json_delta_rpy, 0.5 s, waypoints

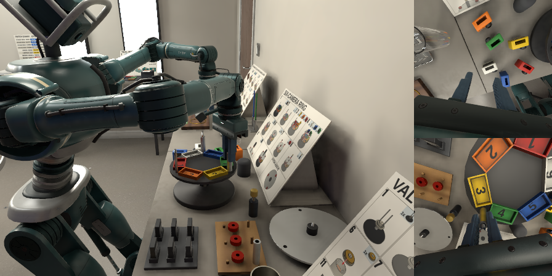R 493 -38 150, 0 0 -100, -49 87 0, 15. L 439 294 199, 0 0 -100, -55 -83 0, 42. Base. Camera 424 -774 505, 1 93 -37, 100 -2 -2

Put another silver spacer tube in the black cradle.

{"right": {"position": {"x": 0.3, "y": -0.4, "z": -5.7}, "grip": 0.07}, "left": {"position": {"x": 0.1, "y": 0.2, "z": 0.1}}, "base": {"forward": -0.2, "left": 0.0, "turn_left": 0.0}}
